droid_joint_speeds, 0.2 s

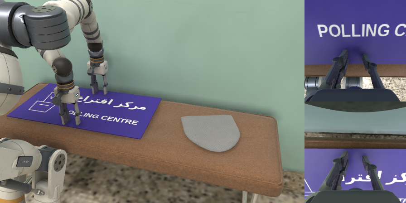R joints 127 -14 3 57 -4 -37 16, 527 -93 21, 1 1 -100, 2 -100 -1, 40. L joints 112 -15 56 93 76 60 -64, 261 -97 21, 0 0 -100, 2 -100 0, 40. Torso joints 269. Camera -561 -698 664, 82 26 -50, 30 -95 -1

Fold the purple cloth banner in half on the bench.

[0.00, 0.00, 0.00, 0.00, 0.00, 0.00, 0.00, 0.75, 0.00, 0.00, 0.00, 0.00, 0.00, 0.00, -0.01, 0.75, 0.000]
